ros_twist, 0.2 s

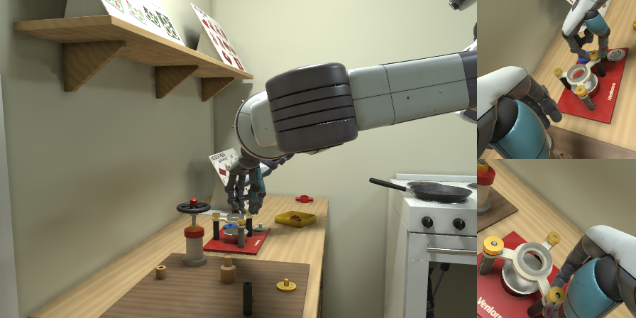R 754 -197 113, -1 -1 -100, 95 31 -1, 9, tips 23 37 153, 23 79 154, 9 54 83. L 677 48 190, 0 0 -100, -80 60 0, 49, tips 21 -23 153, 30 -93 155, 6 -93 154. Base. Camera 282 1089 457, 37 -92 -12, -93 -37 -1

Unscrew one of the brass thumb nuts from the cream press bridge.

right_twist: {linear: {x: -0.002, y: -0.001, z: 0.001}, angular: {x: 0.01, y: 0.01, z: 1.06}}
right_gripper: {position: 0.000}
right_thumb: {thumb_x: 0.000, thumb_y: 0.000, thumb_z: 0.000}
right_index: {index_x: 0.000, index_y: 0.000, index_z: 0.000}
right_middle: {middle_x: 0.000, middle_y: 0.000, middle_z: -0.016}
left_twist: {linear: {x: 0.000, y: 0.000, z: 0.000}, angular: {x: 0.00, y: 0.00, z: 0.00}}
left_gripper: {position: 0.049}
left_thumb: {thumb_x: 0.000, thumb_y: 0.000, thumb_z: 0.000}
left_index: {index_x: 0.000, index_y: 0.000, index_z: 0.000}
left_middle: {middle_x: 0.000, middle_y: 0.000, middle_z: 0.000}
cmd_vel: {linear: {x: 0.000, y: 0.000}, angular: {z: 0.00}}
